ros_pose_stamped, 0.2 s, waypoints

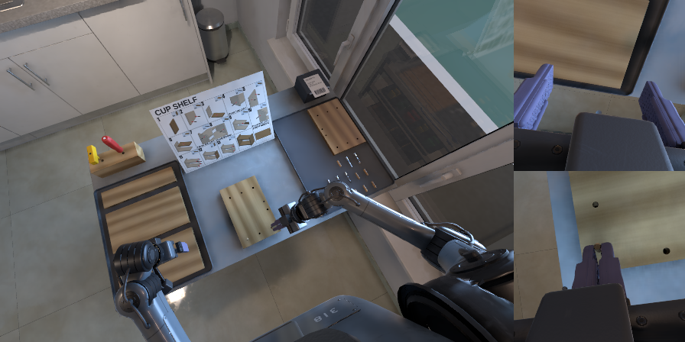R 249 -120 45, 0 57 -82, 100 1 0, 6. L 300 242 150, 0 0 -100, 0 -100 0, 94. Base. Camera 209 -21 902, 30 -13 -94, -40 -92 0
right_pose: {position: {x: 0.2493, y: -0.1196, z: 0.0445}, orientation: {x: -0.671, y: -0.678, z: -0.212, w: 0.211}}
right_gripper: {position: 0.0064}
left_pose: {position: {x: 0.3000, y: 0.2421, z: 0.1504}, orientation: {x: -1.000, y: 0.000, z: 0.000, w: 0.000}}
left_gripper: {position: 0.0940}
base: {forward: 0.0000, left: 0.0000, turn_left: 0.000}

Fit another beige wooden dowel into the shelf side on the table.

right_pose: {position: {x: 0.2508, y: -0.1188, z: 0.0440}, orientation: {x: -0.669, y: -0.678, z: -0.217, w: 0.213}}
right_gripper: {position: 0.0052}
base: {forward: 0.0001, left: 0.0000, turn_left: 0.000}
